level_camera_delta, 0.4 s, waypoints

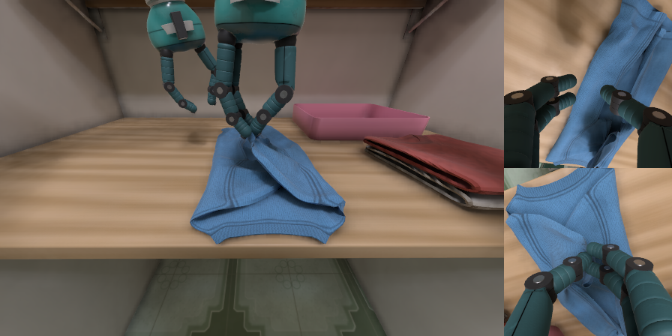R 2 54 226, -5 100 0, -97 -5 26, 0, tips 0 -4 146, 12 7 148, -12 3 146. L -107 44 379, 17 97 15, 87 -22 44, 26, tips 0 23 146, 12 -20 146, -12 -21 146. Base. Head 2 28. Camera 950, 0 47 88, 100 0 0

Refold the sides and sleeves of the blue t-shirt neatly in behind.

R477522504500505499500t500508496i500492496m500497499 L498501509500497499501t500500500i500500500m500500500 E500500
